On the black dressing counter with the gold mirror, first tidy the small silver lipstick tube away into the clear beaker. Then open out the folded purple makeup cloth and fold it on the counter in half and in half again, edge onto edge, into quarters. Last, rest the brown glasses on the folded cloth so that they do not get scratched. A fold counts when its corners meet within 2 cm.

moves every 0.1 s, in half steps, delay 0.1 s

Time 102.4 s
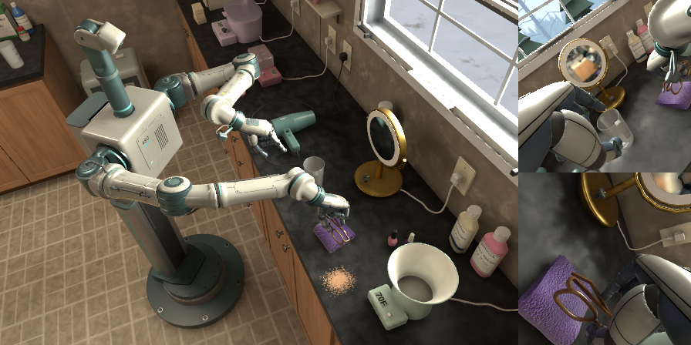C548 R532763424515589457587509548017t515519622i515570622m507532570r492529564l483531556e421705416 L481728473521597486402521500018t520466622i521402621m506464587r492469578l481468571e465708563

R500508502 L501500496
hold
hold
hold
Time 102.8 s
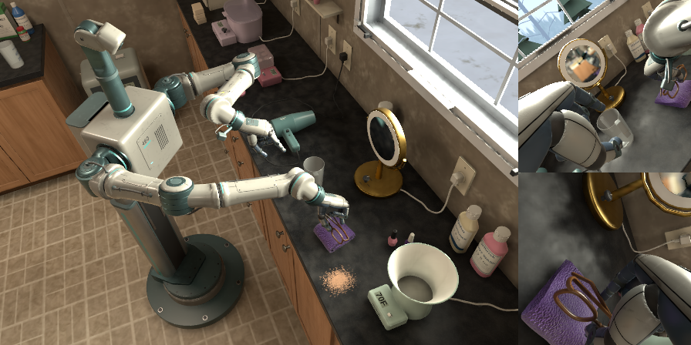C548 R532765425514589458587509548017t515519622i515570622m507532570r492529564l483531556e421705416 L481728473521597486402521500018t520466622i521402621m506464587r492469578l481468571e465707563

hold
R509504509497498506500
R516508518495498509500
R513514520
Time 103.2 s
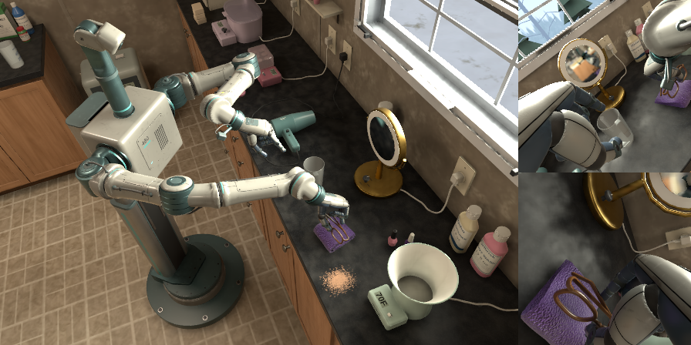C548 R533766427512589457587512549017t515519622i515570622m507532570r492529564l483531556e423708422 L481728472521597486402521500018t520466622i521402621m506464587r492469578l481468571e465707563

R509516511498498502500
R504518503
R502516500500500500500
hold
